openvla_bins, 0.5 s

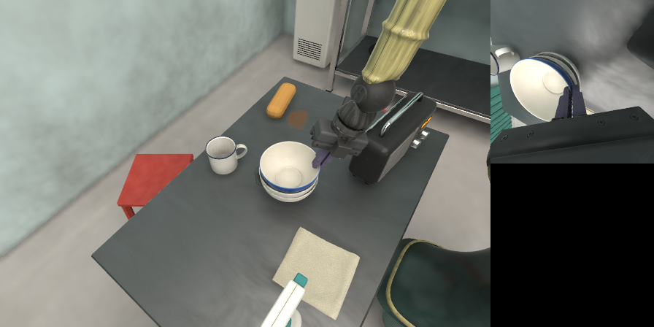R 181 -1 697, -25 59 77, 97 19 16, 4. Camera 668, -8 -63 -77

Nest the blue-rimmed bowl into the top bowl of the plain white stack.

127 132 130 128 129 126 56
